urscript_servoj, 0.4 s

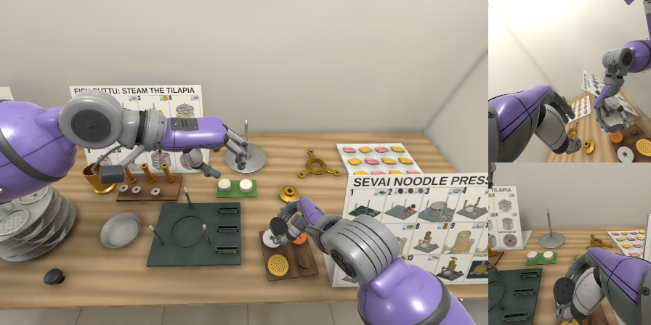R joints 1 26 -22 138 9 -79 68, 326 -87 144, 6 50 -86, 93 -34 -13, 49, tips 15 12 124, 24 76 125, 6 75 125, -10 42 59. L joints 68 58 -64 125 93 -39 -19, 372 31 303, 9 -39 -92, -26 88 -40, 34, tips 15 -20 125, 23 -70 126, 6 -70 125, -10 -40 66. Torso joints 526. Base. Head 0 48. Camera 98 0 621, 67 0 -74, 0 -100 0
servoj([0.0103, 0.4578, -0.3885, 2.4161, 0.1567, -1.3756, 1.1946]) # right
rq_move(126) # right
set_thumb([0.015, 0.012, 0.124]) # right
set_index([0.024, 0.076, 0.125]) # right
set_middle([0.006, 0.075, 0.125]) # right
set_ring([-0.010, 0.042, 0.059]) # right
servoj([1.1861, 1.0055, -1.1136, 2.1751, 1.6148, -0.6845, -0.3334]) # left
rq_move(163) # left
set_thumb([0.015, -0.020, 0.125]) # left
set_index([0.023, -0.070, 0.126]) # left
set_middle([0.006, -0.070, 0.125]) # left
set_ring([-0.010, -0.040, 0.066]) # left
set_torso([0.526])
set_base([0.000, 0.000, 0.0000])
set_head([-0.0009, 0.8384])

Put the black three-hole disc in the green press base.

servoj([0.0562, 0.5209, -0.3111, 2.3805, 0.5165, -1.1507, 1.0981]) # right
rq_move(164) # right
set_thumb([0.015, 0.018, 0.124]) # right
set_index([0.023, 0.072, 0.125]) # right
set_middle([0.006, 0.073, 0.125]) # right
servoj([1.1801, 1.0138, -1.1270, 2.1865, 1.7329, -0.6766, -0.5000]) # left
rq_move(215) # left
set_thumb([0.016, -0.034, 0.122]) # left
set_index([0.023, -0.061, 0.124]) # left
set_middle([0.006, -0.062, 0.123]) # left
set_ring([-0.010, -0.040, 0.064]) # left
set_head([-0.0008, 0.8371])
